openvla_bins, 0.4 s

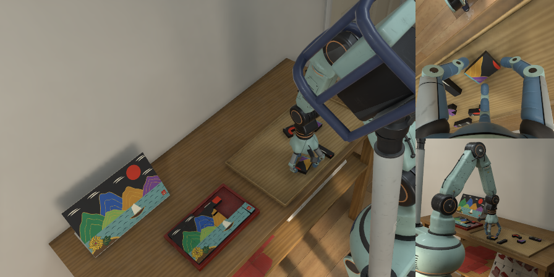R 341 85 1494, 13 67 73, -94 -14 30, 66, tips 0 -41 146, 36 21 147, -35 21 147. Base. Camera 1221, -13 -68 -73

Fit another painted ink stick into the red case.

129 133 134 128 128 128 118 128 128 128 128 128 128 128 128 128 128 128 128
